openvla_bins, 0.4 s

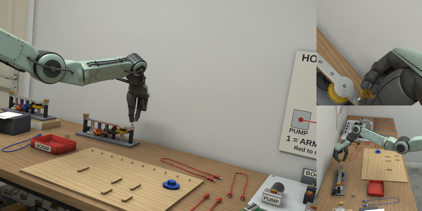R -107 50 1511, -12 98 17, 21 -14 97, 17, tips 20 38 149, 31 73 150, 8 75 150, -14 51 68. Base. Camera 439, 12 -98 -17

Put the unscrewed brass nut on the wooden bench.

120 130 98 125 157 134 5 128 128 128 128 128 128 128 128 128 128 128 128 128 128 128
